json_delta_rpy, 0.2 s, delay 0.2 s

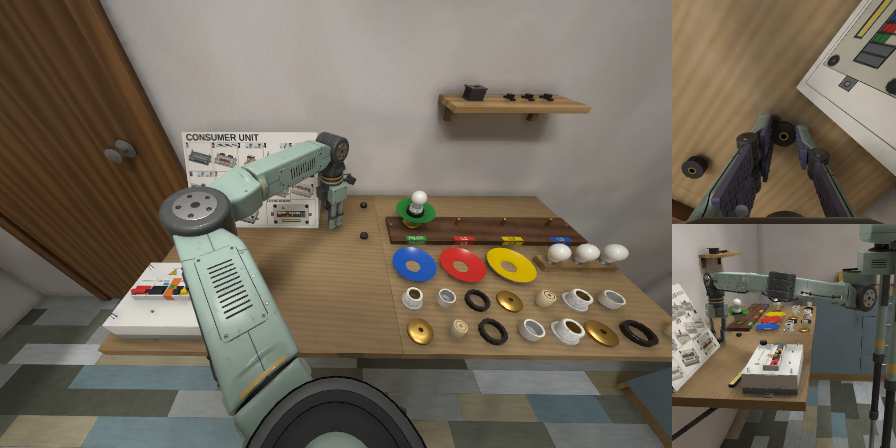R 807 13 28, 0 0 -100, 81 58 0, 24. Base. Head 0 42. Camera 240 0 517, 74 0 -67, 0 -100 0

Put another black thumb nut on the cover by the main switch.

{"arm": {"position": {"x": -29.2, "y": 5.5, "z": 26.1}, "rotation": {"roll": -0.4, "pitch": -0.3, "yaw": 5.0}, "grip": 0.00}}
